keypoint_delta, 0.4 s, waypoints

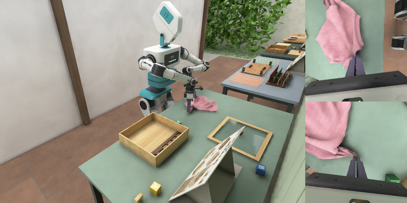R 273 767 1233, 0 100 0, -14 0 -99, 4. L 380 776 1490, 32 91 -27, -71 42 57, 3. Base. Camera 801, -1 48 88, 100 3 0

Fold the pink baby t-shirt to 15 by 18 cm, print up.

R491502491499499494498499503 L501501502504499501498503506 B500500500
